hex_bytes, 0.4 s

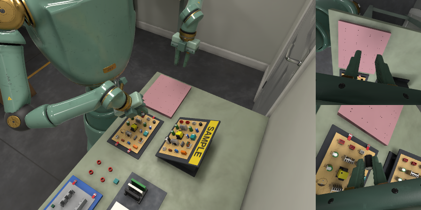R -52 691 509, 48 83 29, 83 -53 15, 17. L 113 634 746, -10 98 -14, 86 2 -51, 30. Base. Camera 1585, 1 79 62, 100 -1 0

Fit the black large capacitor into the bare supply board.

7B271F75784074E5B1E21800800800800800800BAC800800800
